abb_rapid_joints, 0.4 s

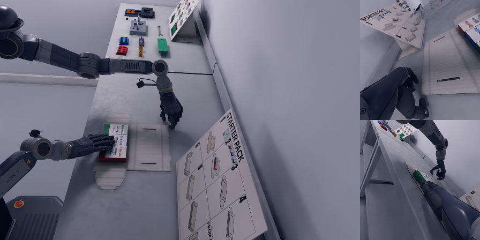R joints 73 45 -124 124 12 -45 30, 370 -30 829, 22 19 -96, 71 64 29, 33, tips 55 104 74, 26 146 94, 4 157 97, -18 147 94, -40 123 85. L joints 19 66 -45 37 76 -73 -63, 666 141 859, 2 -5 -100, -42 91 -6, 26, tips 16 -18 106, 16 -75 107, 7 -44 74, -10 -40 66, -22 -39 59. Torso joints 543. Base. Camera 571 -805 1634, 12 78 -61, 99 -7 10
T_ROB_R: MoveAbsJ [73.2,44.7,-123.7,123.8,11.7,-44.7,30.2], vmax, fine, tool0;
T_ROB_R: g_MoveTo 33.0;
T_ROB_R: Set_thumb [55.4,103.7,74.4];
T_ROB_R: Set_index [26.3,146.0,93.6];
T_ROB_R: Set_middle [3.7,157.4,96.9];
T_ROB_R: Set_ring [-18.3,147.3,94.2];
T_ROB_R: Set_little [-39.8,123.1,85.0];
T_ROB_L: MoveAbsJ [18.6,66.0,-45.5,36.7,75.9,-72.7,-62.9], vmax, fine, tool0;
T_ROB_L: g_MoveTo 25.6;
T_ROB_L: Set_thumb [16.0,-18.4,106.2];
T_ROB_L: Set_index [16.4,-74.5,107.4];
T_ROB_L: Set_middle [6.7,-43.5,74.2];
T_ROB_L: Set_ring [-9.9,-39.8,65.9];
T_ROB_L: Set_little [-21.5,-39.5,59.0];
Set_torso [542.8];
Set_base [0.0,0.0,0.0];

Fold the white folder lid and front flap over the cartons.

T_ROB_R: MoveAbsJ [71.7,44.9,-122.6,123.2,13.3,-46.4,29.9], vmax, fine, tool0;
T_ROB_R: g_MoveTo 17.3;
T_ROB_R: Set_thumb [56.2,104.1,74.5];
T_ROB_R: Set_index [27.3,142.0,98.6];
T_ROB_R: Set_middle [4.8,150.4,105.0];
T_ROB_R: Set_ring [-17.2,142.8,99.9];
T_ROB_R: Set_little [-39.8,123.3,84.6];
T_ROB_L: MoveAbsJ [18.3,65.8,-45.4,36.2,75.9,-72.3,-63.3], vmax, fine, tool0;
T_ROB_L: g_MoveTo 26.3;
T_ROB_L: Set_thumb [15.8,-17.9,106.2];
T_ROB_L: Set_index [16.2,-75.0,107.6];
T_ROB_L: Set_middle [5.9,-43.5,74.6];
T_ROB_L: Set_ring [-10.0,-39.5,66.0];
T_ROB_L: Set_little [-21.5,-39.3,60.1];
